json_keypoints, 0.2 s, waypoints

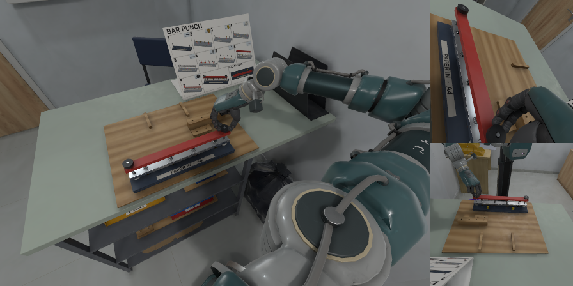R 375 -417 908, 0 0 -100, 90 44 0, 20, tips 15 30 124, 24 65 126, 6 64 125, -10 43 56, -22 42 51. Base. Camera 102 -63 1345, 44 -48 -76, -75 -67 0
{"arm": {"points": [375.1, -416.3, 1027.8, 357.5, -425.4, 907.8, 393.0, -407.9, 907.8], "thumb": [14.6, 29.6, 123.8], "index": [24.2, 64.8, 125.5], "middle": [6.3, 63.6, 125.1], "ring": [-10.1, 42.8, 55.7], "little": [-21.6, 41.7, 51.2]}, "base": [0.0, 0.0, 0.000]}

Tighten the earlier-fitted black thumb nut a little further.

{"arm": {"points": [374.5, -415.9, 1028.1, 362.8, -420.6, 908.1, 386.1, -412.0, 908.1], "thumb": [22.8, 58.6, 111.8], "index": [21.2, 47.6, 119.6], "middle": [5.6, 49.5, 119.0], "ring": [-10.5, 42.3, 56.1], "little": [-21.2, 41.7, 51.3]}}
